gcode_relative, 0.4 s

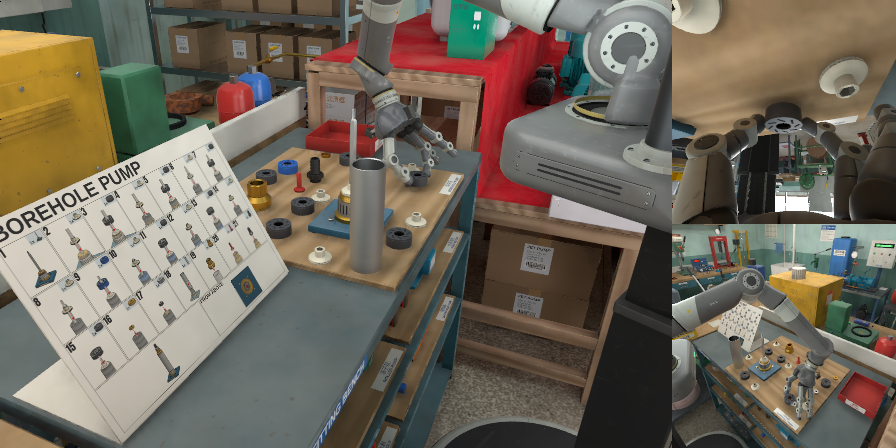R 522 -113 45, -55 -3 -84, 0 -100 4, 46, tips 0 -36 176, 30 117 162, 0 33 178, -30 119 162. Base. Camera -238 860 546, 65 -60 -47, -68 -73 0

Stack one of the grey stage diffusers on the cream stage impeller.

G91 G1 X-6.3 Y37.8 Z70.3 A0.0 B0.0 C0.0 S30.8
M100 (index) 0.0 -9.2 6.4
M100 (ring) 0.0 -10.8 6.7
